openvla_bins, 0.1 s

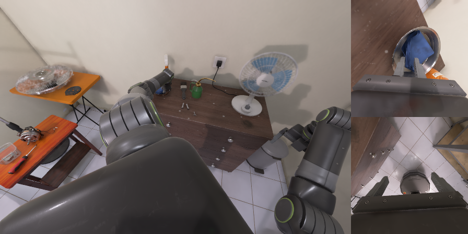R 459 145 514, 0 64 77, 48 68 -56, 110. L -95 -212 985, -22 25 94, -42 -90 14, 22. Camera 1468, 0 -64 -77

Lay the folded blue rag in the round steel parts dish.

128 128 128 128 128 128 255 130 124 120 128 128 128 51
